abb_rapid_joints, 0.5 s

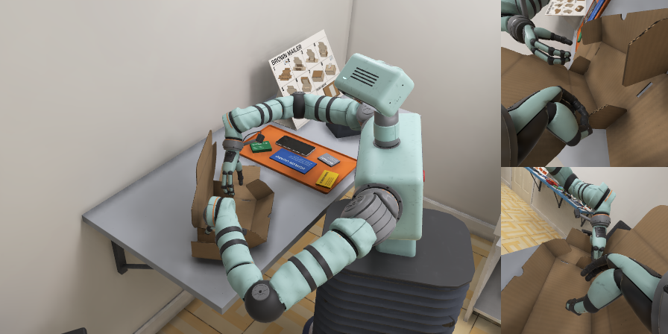R joints 73 47 -53 98 122 -77 8, 473 -30 118, -22 10 -97, 23 97 4, 47, tips 13 9 105, 17 69 105, 3 68 105. L joints 55 58 -45 113 83 -62 -3, 519 125 67, 34 3 -94, -27 96 -7, 0, tips 12 -36 89, 16 -42 90, 6 -38 52. Torso joints 205. Base. Camera 133 1171 1098, 19 -79 -59, -97 -24 0
T_ROB_R: MoveAbsJ [73.0,46.8,-52.5,97.8,121.7,-76.7,7.7], vmax, fine, tool0;
T_ROB_R: g_MoveTo 46.7;
T_ROB_R: Set_thumb [12.6,9.2,104.7];
T_ROB_R: Set_index [17.3,68.6,105.4];
T_ROB_R: Set_middle [3.2,68.3,105.1];
T_ROB_L: MoveAbsJ [54.9,57.9,-45.3,113.2,82.6,-62.1,-2.7], vmax, fine, tool0;
T_ROB_L: g_MoveTo 0.0;
T_ROB_L: Set_thumb [12.3,-35.7,88.9];
T_ROB_L: Set_index [16.3,-42.3,90.4];
T_ROB_L: Set_middle [5.6,-37.5,52.4];
Set_torso [205.3];
Set_base [0.0,0.0,0.0];

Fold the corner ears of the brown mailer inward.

T_ROB_R: MoveAbsJ [64.9,55.2,-48.1,104.6,124.3,-67.0,16.3], vmax, fine, tool0;
T_ROB_R: g_MoveTo 44.0;
T_ROB_R: Set_thumb [12.6,10.8,104.7];
T_ROB_R: Set_index [17.3,67.2,105.4];
T_ROB_R: Set_middle [3.2,67.4,105.0];
T_ROB_L: MoveAbsJ [54.2,57.3,-45.7,112.5,81.6,-61.6,-3.3], vmax, fine, tool0;
T_ROB_L: g_MoveTo 0.3;
T_ROB_L: Set_thumb [17.3,-49.5,81.2];
T_ROB_L: Set_index [19.5,-29.0,81.8];
T_ROB_L: Set_middle [5.5,-37.6,53.1];
